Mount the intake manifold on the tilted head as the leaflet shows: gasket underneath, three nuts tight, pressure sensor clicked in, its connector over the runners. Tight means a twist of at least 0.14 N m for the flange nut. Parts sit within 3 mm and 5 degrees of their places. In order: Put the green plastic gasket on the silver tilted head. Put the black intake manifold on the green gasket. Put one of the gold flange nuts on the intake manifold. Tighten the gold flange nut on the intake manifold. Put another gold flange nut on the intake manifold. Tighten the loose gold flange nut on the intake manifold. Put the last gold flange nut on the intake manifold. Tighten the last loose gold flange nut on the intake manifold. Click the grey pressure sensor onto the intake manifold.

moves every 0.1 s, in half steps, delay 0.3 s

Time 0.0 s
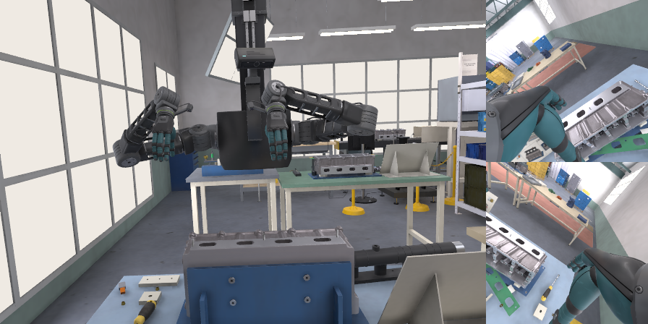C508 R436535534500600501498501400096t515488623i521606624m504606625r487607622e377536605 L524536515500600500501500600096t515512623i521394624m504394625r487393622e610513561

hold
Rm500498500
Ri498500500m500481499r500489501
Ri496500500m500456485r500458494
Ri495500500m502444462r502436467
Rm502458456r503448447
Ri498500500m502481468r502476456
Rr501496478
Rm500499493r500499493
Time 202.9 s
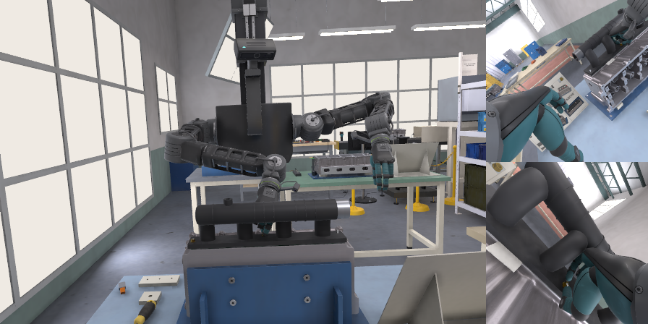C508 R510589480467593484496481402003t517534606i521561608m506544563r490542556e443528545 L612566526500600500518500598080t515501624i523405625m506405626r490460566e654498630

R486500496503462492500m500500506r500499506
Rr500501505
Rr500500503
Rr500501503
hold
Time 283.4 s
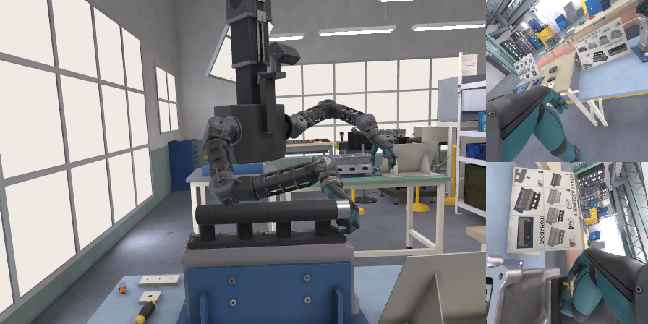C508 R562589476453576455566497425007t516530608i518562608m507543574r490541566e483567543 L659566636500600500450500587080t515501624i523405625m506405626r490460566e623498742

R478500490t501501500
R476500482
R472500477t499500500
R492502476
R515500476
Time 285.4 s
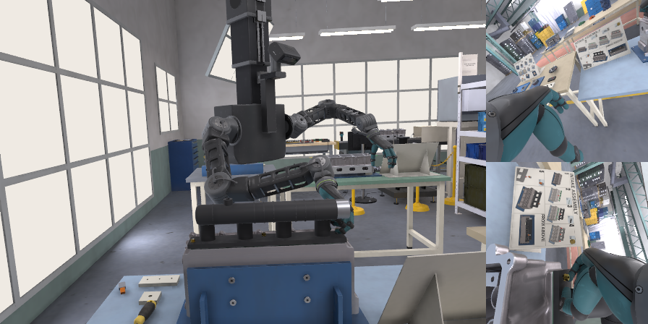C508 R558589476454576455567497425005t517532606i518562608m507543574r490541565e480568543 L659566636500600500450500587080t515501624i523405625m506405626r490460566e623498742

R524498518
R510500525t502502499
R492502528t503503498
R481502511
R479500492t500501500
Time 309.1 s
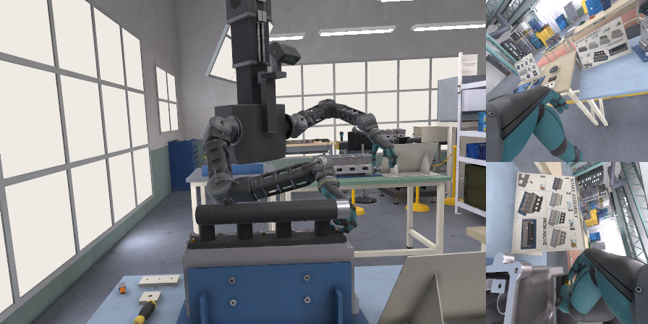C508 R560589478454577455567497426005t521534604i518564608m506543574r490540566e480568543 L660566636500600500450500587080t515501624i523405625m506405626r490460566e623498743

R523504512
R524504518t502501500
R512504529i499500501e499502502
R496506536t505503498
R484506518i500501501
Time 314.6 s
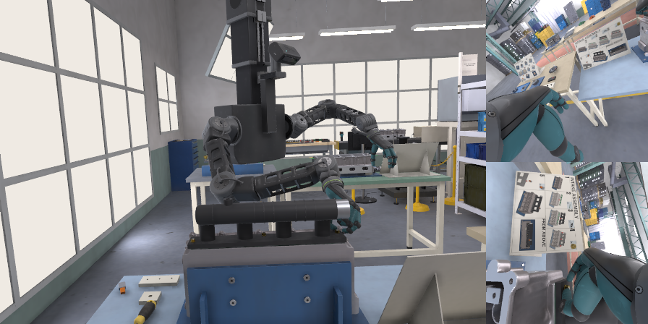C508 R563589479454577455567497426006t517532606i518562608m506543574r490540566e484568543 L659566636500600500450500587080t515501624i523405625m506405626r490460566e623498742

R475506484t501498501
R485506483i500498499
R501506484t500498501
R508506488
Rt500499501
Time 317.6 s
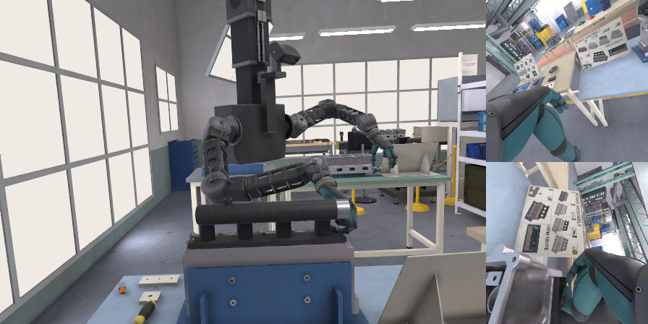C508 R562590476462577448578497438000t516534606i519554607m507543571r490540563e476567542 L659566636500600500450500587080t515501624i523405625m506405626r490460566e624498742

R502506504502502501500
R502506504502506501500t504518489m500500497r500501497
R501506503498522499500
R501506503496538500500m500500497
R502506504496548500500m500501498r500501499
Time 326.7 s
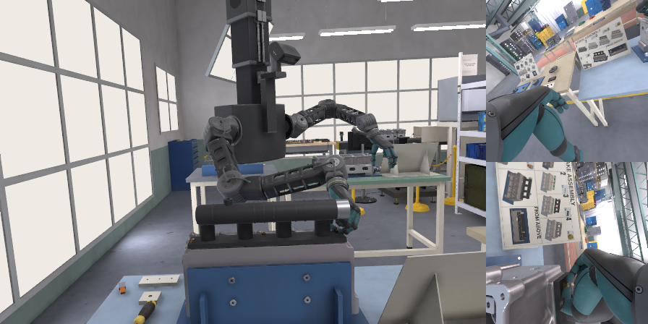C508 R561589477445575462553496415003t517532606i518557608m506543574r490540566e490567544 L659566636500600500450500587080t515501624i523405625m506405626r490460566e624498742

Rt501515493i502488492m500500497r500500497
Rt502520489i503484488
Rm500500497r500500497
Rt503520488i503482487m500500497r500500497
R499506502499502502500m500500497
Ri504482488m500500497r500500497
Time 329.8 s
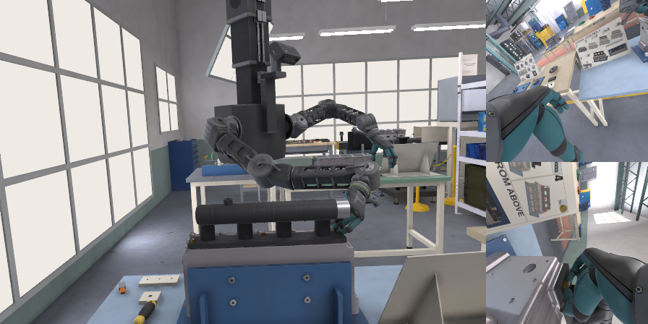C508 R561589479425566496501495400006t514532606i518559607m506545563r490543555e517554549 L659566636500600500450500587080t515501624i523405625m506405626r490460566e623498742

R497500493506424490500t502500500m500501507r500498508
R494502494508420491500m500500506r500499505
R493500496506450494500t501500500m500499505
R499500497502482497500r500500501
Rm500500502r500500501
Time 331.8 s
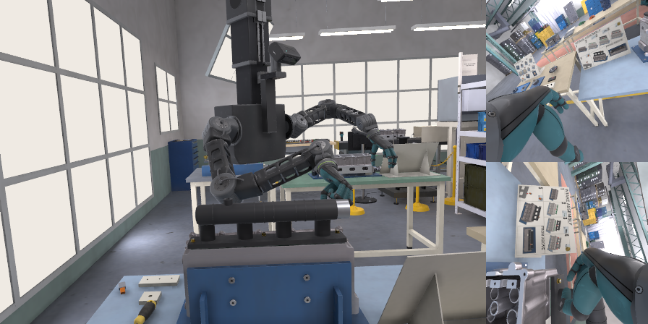C508 R562577495455578457565496424006t517532606i518562608m506544574r490540566e483569544 L659566636500600500450500587080t515501624i523405625m506405626r490460566e623498742

R469492549508508491500
R474492540507508493500
R478494538506506494500e524556563
R486498526505504496500e535562572
R493504515e521534542
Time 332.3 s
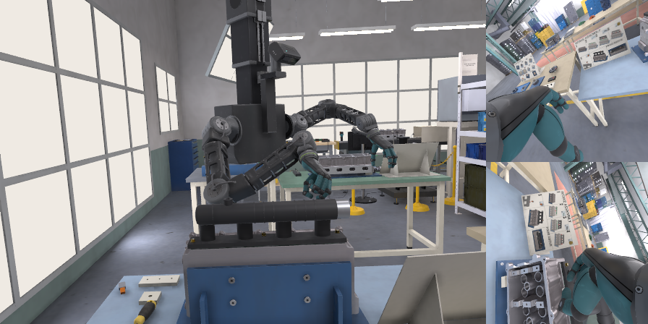C508 R552574514461586467559496419006t517532606i518562608m506544574r490540566e477575548 L659566636500600500450500587080t515501624i523405625m506405626r490460566e624498742

Re506506509
hold
hold
Rt501498504i500502503m500500503
Rt501487513i498516514m499503519
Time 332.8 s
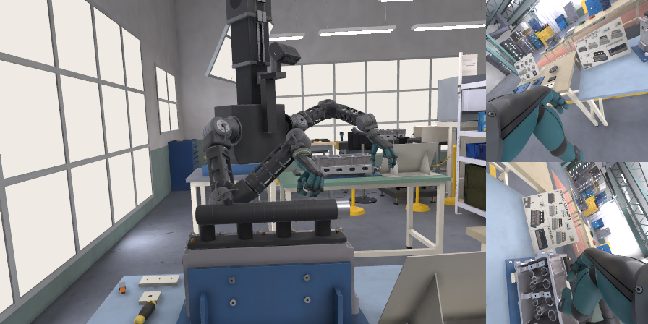C508 R549573519463588471556496417006t517532606i518562608m506544574r490540566e481583558 L659566636500600500450500587080t515501624i523405625m506405626r490460566e623498742

Rt501474518i499531518m498523542
Rt500463513i503537512m499547545
Rt498469504i505527502m501559530
Rt497481499i506510499m502541511
Ri504504499m501521501
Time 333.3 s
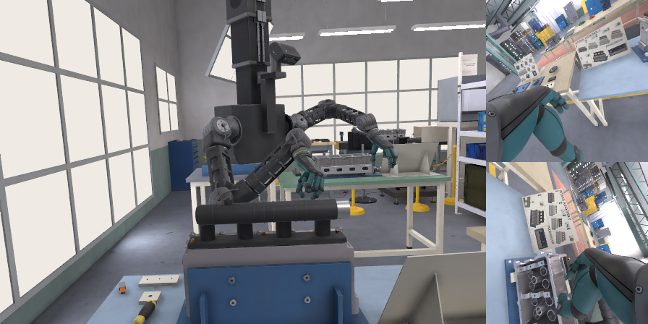C508 R549573519463588471556497417028t518519619i516578622m505546595r490540566e481583559 L659566636500600500450500587080t515501624i523405625m506405626r490460566e623498742

hold
hold
B500500496
B500500484
B500500467
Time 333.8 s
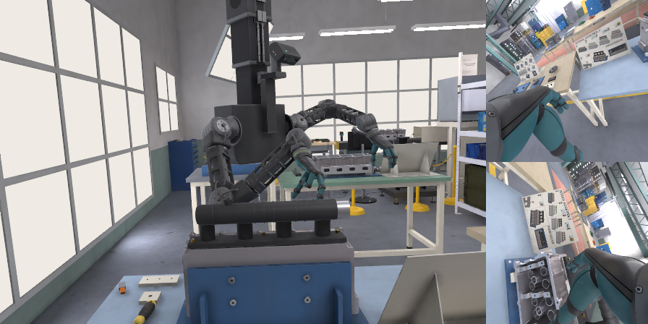C508 R549573519463588471556497417096t515488623i523605625m506605626r490540566e481583558 L659566636500600500450500587080t515501624i523405625m506405626r490460566e623498742

R498500499 B500500450
B500500439
B500500434
B500500435
B500500443
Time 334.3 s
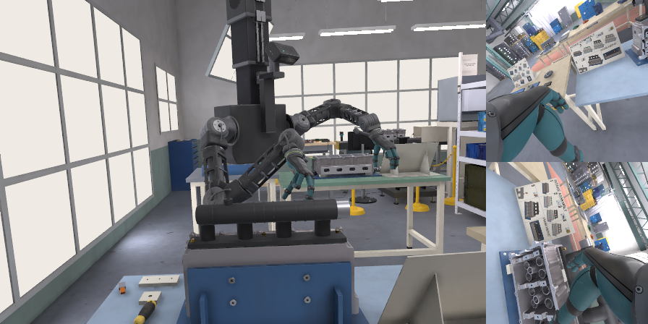C508 R537573517461588475549497413096t515488623i524606624m506606625r490540566e473583562 L657566624500600500458500591080t515501624i523405625m506405626r490460566e631498733

B500500457
B500500475
hold
hold
hold
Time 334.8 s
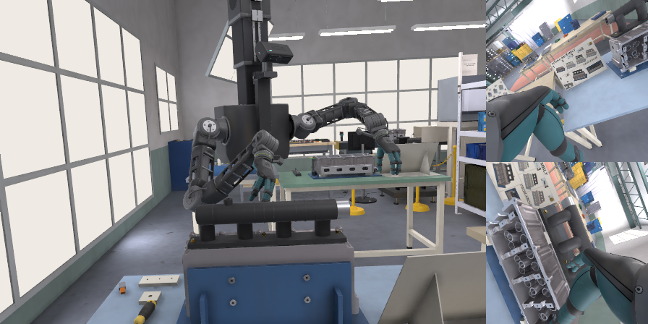C508 R507573515456588483529496404096t515488623i524606624m506606625r490540566e454583573 L647566594500600500478500597080t515501624i523405625m506405626r490460566e645498706

hold
hold
R458514521499512497500t500515501i500489501m500490500e494530546
R417528542500522493500t500516501i500488501m500488500e478552586
R395540556501528491500t500514501i500487501m500488500e456548595
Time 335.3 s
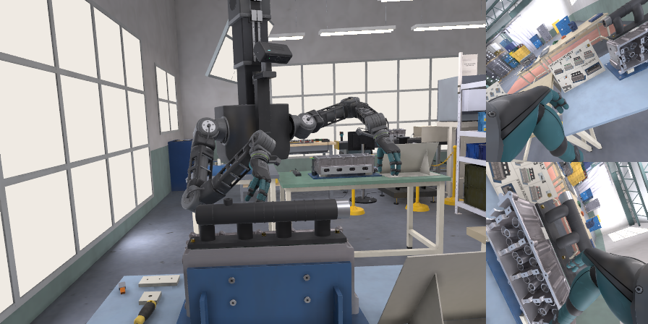C508 R505573515456588484528497404096t515488623i524606624m506606625r490540566e453583573 L646566592500600500479500598080t515501624i523405625m506405626r490460566e645498704

R394542551500530493500t500511500i500489500m500488500e438532586
R393546541499530494500t500513500i500489500m500488500
R394552537499530494500t500512500i500490500m500488500
R391560533498530496500t500504500i500490500m500489500
R393566527499532497500t500502500i500496500m500495500
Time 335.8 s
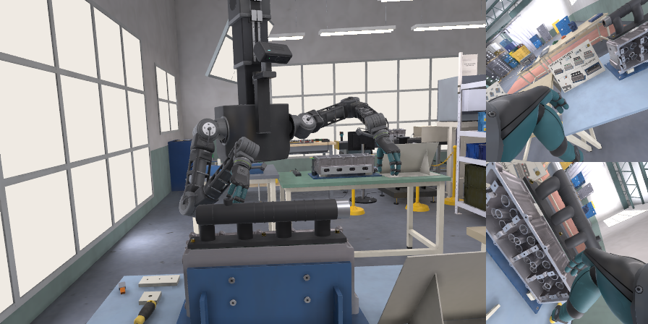C508 R486580525459591492510495401071t515505625i523590626m506592625r490540566e445592591 L646566592500600500479500598080t515501624i523405625m506405626r490460566e645498704

R393568522499532497500t500498500i500499500m500499500
R393568519500530496500t500508499i500497499m500497499
R391568518499530497500t500502500i500498500m500498500
R392564514501532498500t500507499i500495499m500496499
R390560508504534500500t500499500i501500500m501500500e486490544
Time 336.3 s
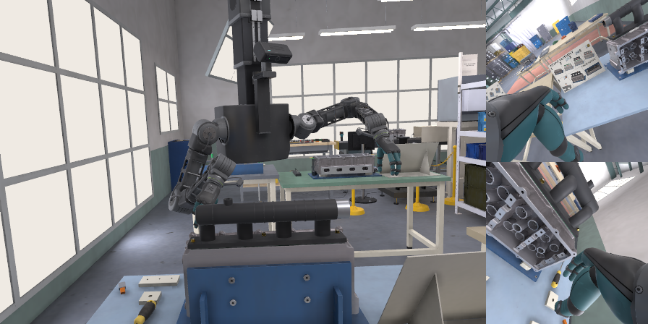C508 R458596533462593502481495402049t515515625i523579626m506578625r490540566e428594617 L646566592500600500479500598080t515501624i523405625m506405626r490460566e645498704

R390554501505536503500e490492522
R388550497507536504500i500502500e495498504
R390548494508536505500e499502487
R389546491510538506500t500499500e497502472
R392544488512538508500
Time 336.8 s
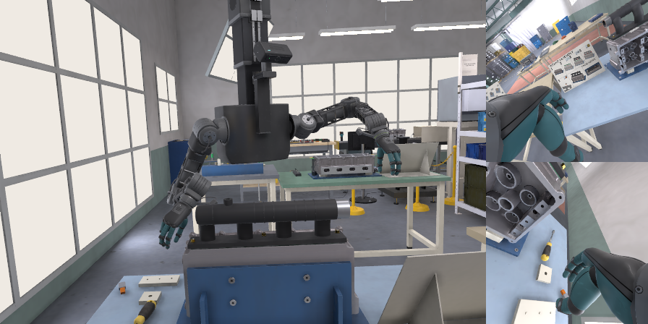C508 R429612537466593515453497412042t515519624i524576625m507576625r490540566e424591632 L646566592500600500479500598080t515501624i523405625m506405626r490460566e645498704

R403544481516540508500
R419546474521542511500
R438548467526546514500
R454544468528544516500
R476526478519528512500
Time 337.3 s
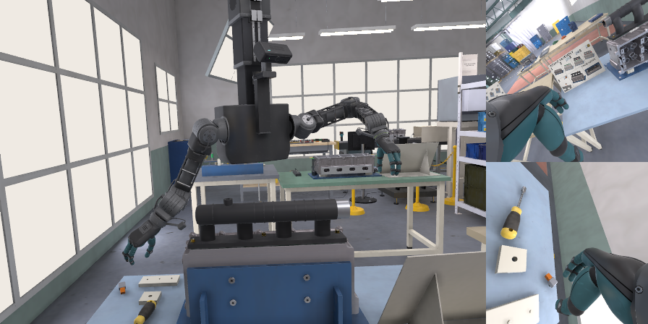C508 R401625535470588537426503433044t515518624i524577625m507576625r490540566e423592624 L646566592500600500479500598080t515501624i523405625m506405626r490460566e645498704

hold
R499502502
hold
hold
hold
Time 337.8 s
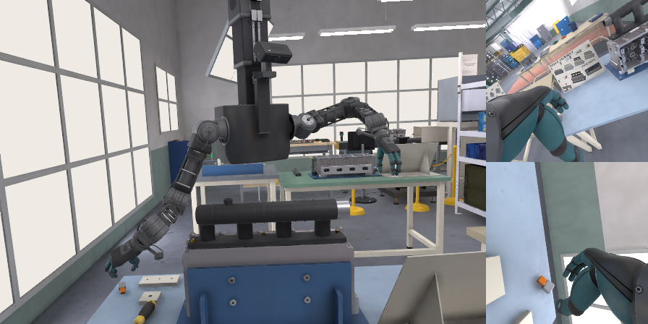C508 R391633530476577559409504458044t515518624i524577625m507576625r490540566e426590603 L646566592500600500479500598080t515501624i523405625m506405626r490460566e645498704

hold
hold
R494522498499500502500
R487542499498500503500
R486548500497500505500
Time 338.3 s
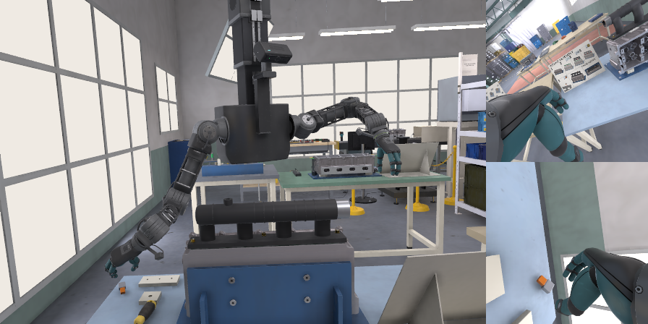C508 R391633531476577559409504458044t515518624i524577625m507576625r490540566e426590603 L646566592500600500479500598080t515501624i523405625m506405626r490460566e645498704

R487542501497498505500
R491534506
R492526512
R493522515
R494520513
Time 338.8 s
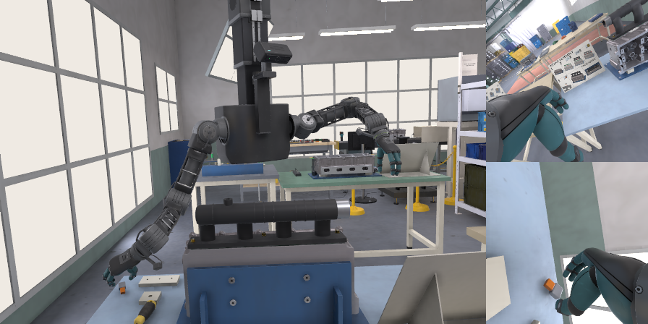C508 R388642530473577558410500457044t515518624i524577625m507576625r490540566e427591603 L646566592500600500479500598080t515501624i523405625m506405626r490460566e645498704

R497512508
R499504502
hold
hold
hold
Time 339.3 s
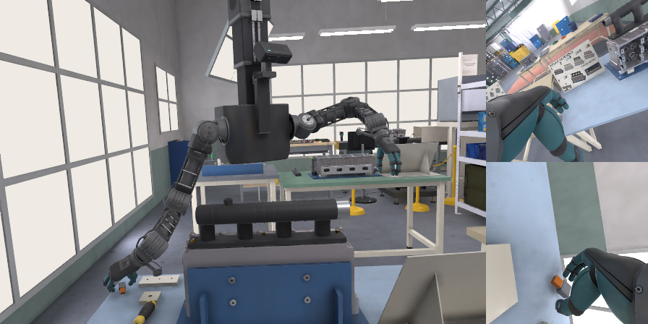C508 R387647533473577558410500457044t515518624i524577625m507576625r490540566e427592605 L646566592500600500479500598080t515501624i523405625m506405626r490460566e645498704

R500500500500502500500
R497502501t500505500i500496500m499496500
R497502501499502502500
Ri500496500m500496500
Rt500504500i500496500m500496500
Ri500496500m500496500
Rt500503500i500496500m500496500
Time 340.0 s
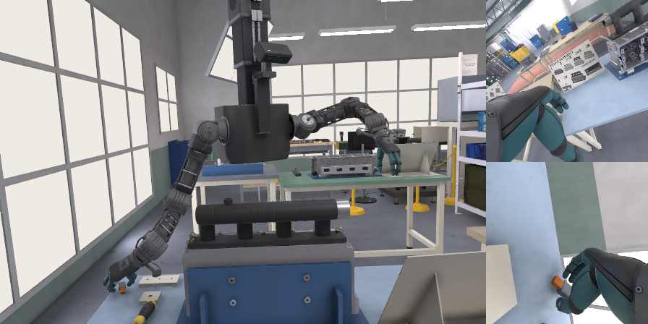C508 R386647533473577557409499458037t515521624i524573625m506573625r490540566e428592605 L646566592500600500479500598080t515501624i523405625m506405626r490460566e645498704

Rt500503500i500496500m500496500
Rt500504500i500496500m500496500
Ri500496500m500496500
Rt500504500i500496500m500496500
Rt500504500i500496500m500496500
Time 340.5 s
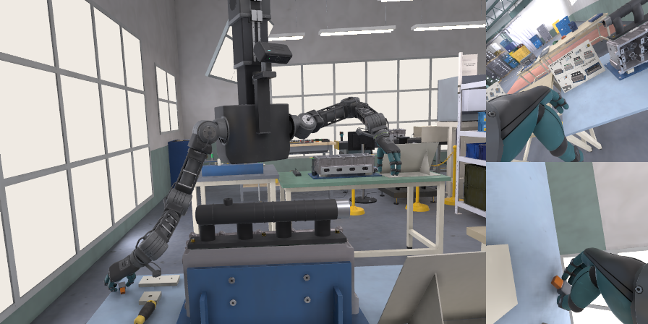C508 R386648533473577557409499458027t515526624i524567625m506567625r490540566e428592605 L646566592500600500479500598080t515501624i523405625m506405626r490460566e645498704

Rt500499500i500496500m500501500
Rt500507498i500498499m500498499
Rt501519494i499493497m500492496r500500498
Rt503530489i498489496m499487494r500500497
Rt503530488i498486495m499486494
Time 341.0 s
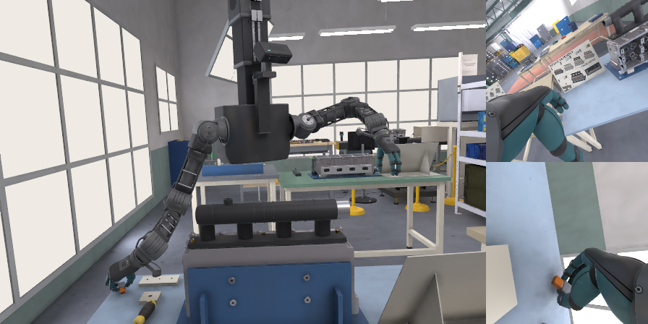C508 R386647533473577557409499458022t515527625i524563625m506564625r490540566e428592605 L646566592500600500479500598080t515501624i523405625m506405626r490460566e645498704

Rm499485494r500500497
Rt503528489r500500497
hold
Rr500500497
hold
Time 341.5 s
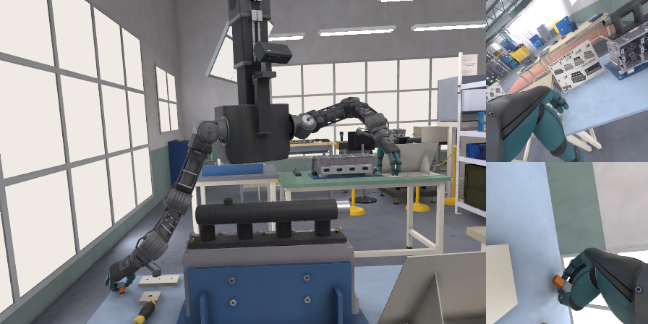C508 R386648533473577557409499458018t515530624i524563625m506564625r490541562e428592605 L646566592500600500479500598080t515501624i523405625m506405626r490460566e645498704

R500498500
R500484500r500501498
R501464503
R498434506500498500500e477494518
R500412512499496497500r500501499e469490526
R509398508497484493500
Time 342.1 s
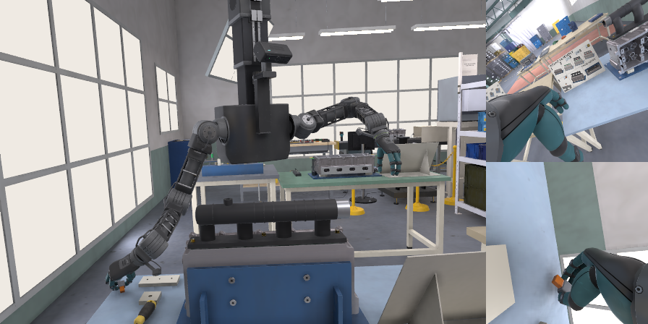C508 R386645533473577557409499458018t516530624i524563625m506564625r490541558e427592605 L646566592500600500479500598080t515501624i523405625m506405626r490460566e645498704

R524394496496472491500
R539394484494460487500
R544394476492450483500
R546394472490446482500
R548394474490446482500e474484507
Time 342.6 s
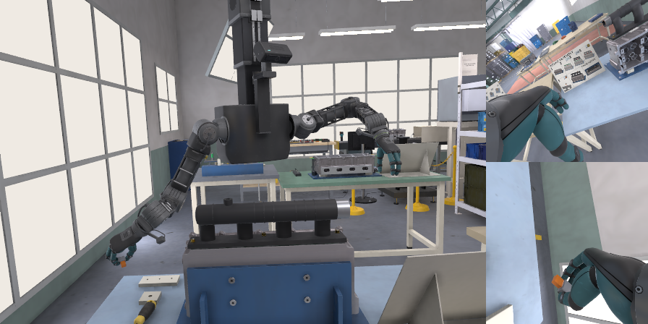C508 R389621534469580551417502445018t516530624i524563625m506563625r490542556e421589613 L646566592500600500479500598080t515501624i523405625m506405626r490460566e645498704

R549394472490446482500e476484497
R546396472490446482500e481486485
R547398471490444482500
R550402470492444483500
R556408467491444485500
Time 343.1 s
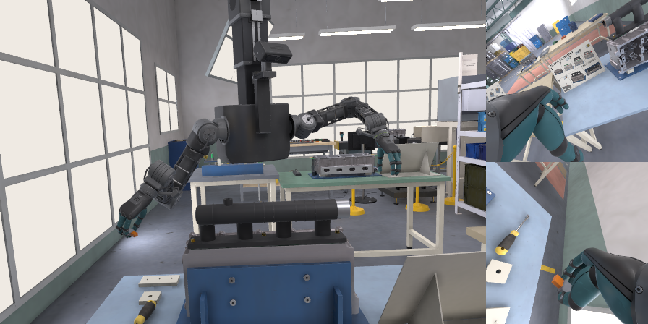C508 R402594526463589526453506412018t516530624i524563625m506563625r490542556e415586616 L646566592500600500479500598080t515501624i523405625m506405626r490460566e645498704

R560418465493446486500
R565424461494444487500
R569432459496444488500
R575440457496444491500
R580448456496442491500
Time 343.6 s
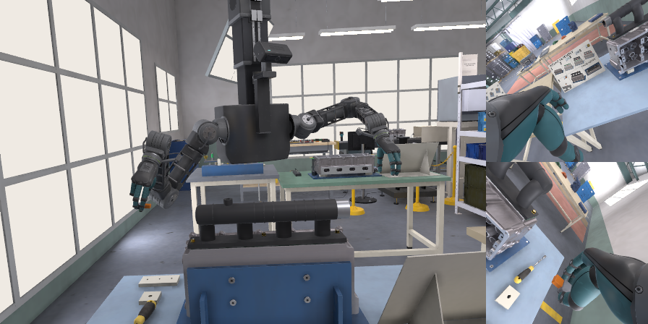C508 R417570516469595501503502400018t516530624i524563625m506563625r490542556e412582605 L646566592500600500479500598080t515501624i523405625m506405626r490460566e645498704

R585454452497442493500
R590460448499442494500
R593464448499442494500
R593466448498442496500
R593466448498442496500
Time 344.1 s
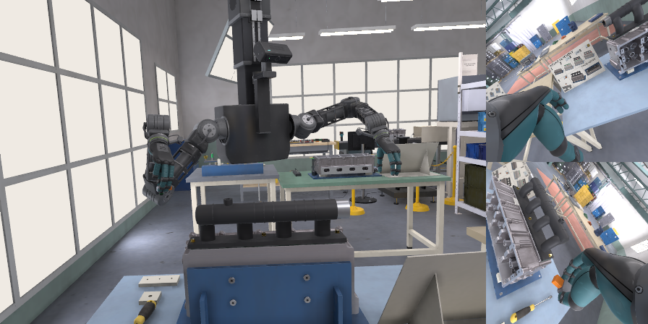C508 R438555504480597485553498415018t516530624i524563625m506563625r490542556e411575588 L646566592500600500479500598080t515501624i523405625m506405626r490460566e645498704

R594466446498442496500
R595466444499442494500e557458422
R594466446499442494500e568458423
R591468447498442496500
R584474447497448498500
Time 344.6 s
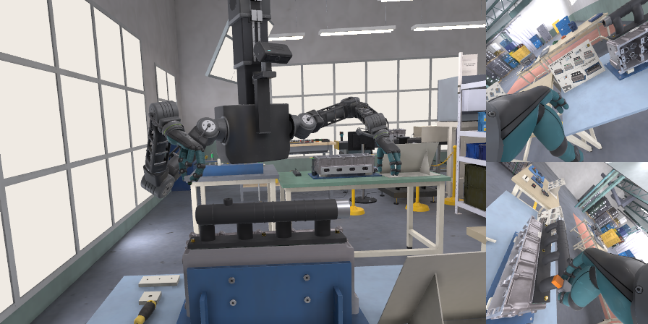C508 R463546490493597477589496454018t516530624i524563625m506563625r490542556e416563569 L646566592500600500479500598080t515501624i523405625m506405626r490460566e645498704

R567490450498462496500
R549510453499478497500
R532524457
R524532458
R520536458
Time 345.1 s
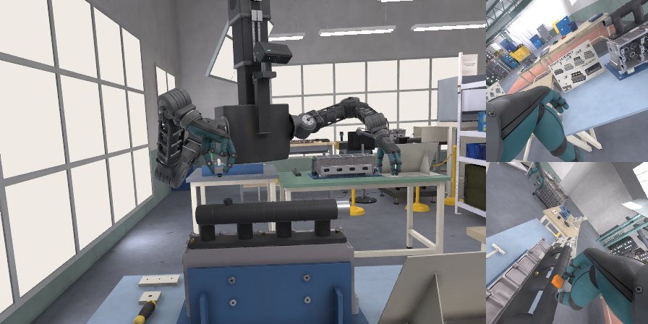C508 R484540476507597476600492496018t516530624i524563625m506563625r490542556e434550552 L646566592500600500479500598080t515501624i523405625m506405626r490460566e645498704

R518534461
R512520474
hold
Ri497485495r500501499
hold
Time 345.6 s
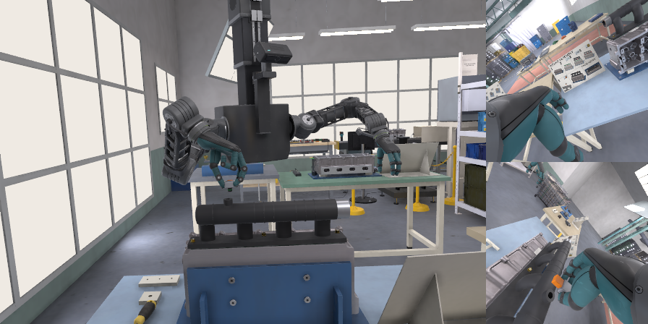C508 R490549466507597476600492498018t516530624i524563625m506563625r490542556e441547548 L646566592500600500479500598080t515501624i523405625m506405626r490460566e645498704

hold
R489508510499498497500
R479516518
R480518516501498498500
R493514507
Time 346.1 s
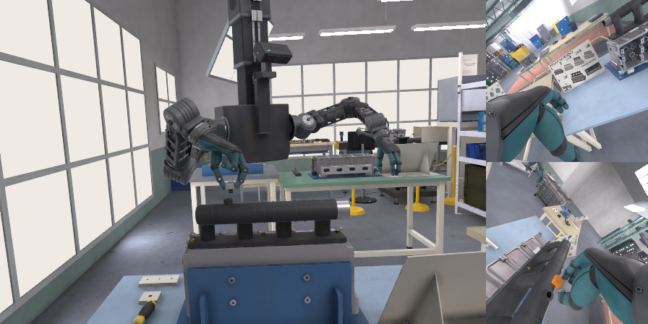C508 R490549465507597475600492498018t516530624i523563625m506563625r490543555e442547548 L646566592500600500479500598080t515501624i523405625m506405626r490460566e645498704

R500512500
R501510498
R500506500
hold
R500502500
